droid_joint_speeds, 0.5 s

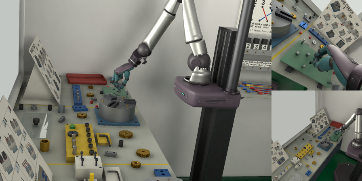R joints 40 23 6 130 104 19 -135, 417 -152 72, 0 0 -100, 100 0 0, 2, tips 16 40 123, 24 57 125, 6 58 125, -10 42 56, -22 41 51. Torso joints 705. Base. Camera 830 1627 631, -26 -92 -30, -97 23 11

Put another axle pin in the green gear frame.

[-0.03, 0.04, -0.06, 0.03, 0.24, 0.09, -0.25, 1.00, 0.000, 0.000, 0.000, 0.000, 0.000, 0.000, 0.000, 0.000, 0.000, 0.000, 0.000, 0.000, 0.000, 0.000, 0.000, 0.000, 0.000, 0.000, 0.000]
